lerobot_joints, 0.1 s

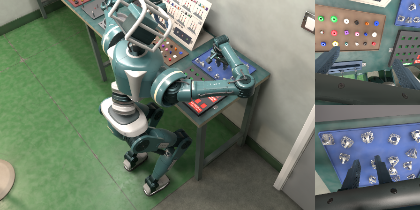R joints 96 44 -93 112 -95 82 -121, 459 -145 78, 20 6 -98, -17 99 3, 30. L joints 83 68 -55 118 -66 101 -130, 360 243 197, -1 -33 -94, -10 -94 33, 110. Torso joints 266. Base. Camera -522 -972 1343, 34 52 -78, 79 -61 -7
{"right_j1.pos": 95.5, "right_j2.pos": 43.7, "right_j3.pos": -92.7, "right_j4.pos": 112.0, "right_j5.pos": -95.4, "right_j6.pos": 81.9, "right_j7.pos": -120.6, "right_grip.pos": 27, "left_j1.pos": 82.9, "left_j2.pos": 67.8, "left_j3.pos": -54.6, "left_j4.pos": 117.9, "left_j5.pos": -65.7, "left_j6.pos": 101.1, "left_j7.pos": -129.7, "left_grip.pos": 100, "t1.pos": 265.6, "forward.pos": 0.0, "left.pos": 0.0, "turn_left.pos": 0.0}

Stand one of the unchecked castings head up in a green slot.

{"right_j1.pos": 92.6, "right_j2.pos": 40.6, "right_j3.pos": -94.2, "right_j4.pos": 109.1, "right_j5.pos": -106.7, "right_j6.pos": 74.7, "right_j7.pos": -121.9, "right_grip.pos": 27, "left_j1.pos": 82.9, "left_j2.pos": 67.8, "left_j3.pos": -54.6, "left_j4.pos": 117.9, "left_j5.pos": -65.7, "left_j6.pos": 101.1, "left_j7.pos": -129.7, "left_grip.pos": 100, "t1.pos": 265.6, "forward.pos": -0.2, "left.pos": -0.2, "turn_left.pos": 0.0}
